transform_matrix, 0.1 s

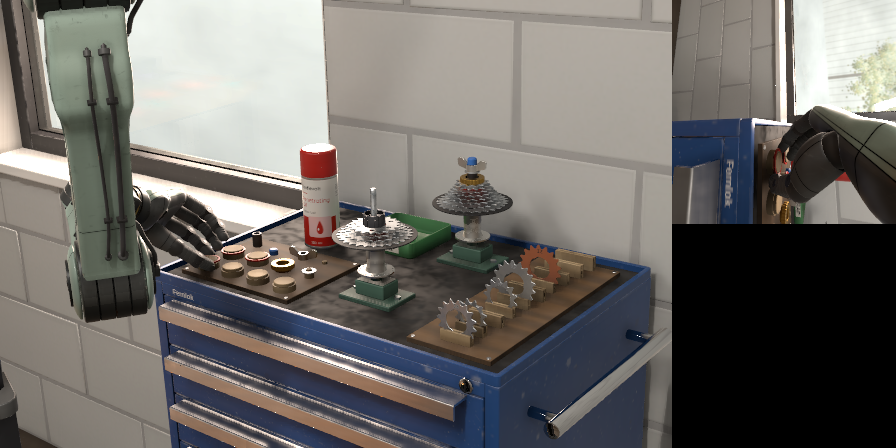R 363 513 21, 67 -24 -70, 44 89 11, 36, tips 19 29 148, 27 85 150, 5 82 150, -16 79 145. Base. Camera -190 -1109 656, 42 85 -33, 89 -46 -5
matrix: -0.601 0.441 0.667 0.363 0.385 0.891 -0.242 0.513 -0.701 0.112 -0.705 0.021; gripper: 0.036; thumb: 0.019 0.029 0.148; index: 0.027 0.085 0.150; middle: 0.005 0.082 0.150; ring: -0.016 0.079 0.145
base: 0.000 0.000 0.000

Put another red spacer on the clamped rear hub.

matrix: -0.601 0.441 0.667 0.363 0.386 0.890 -0.242 0.513 -0.700 0.112 -0.705 0.028; gripper: 0.021; thumb: 0.020 0.033 0.147; index: 0.027 0.081 0.149
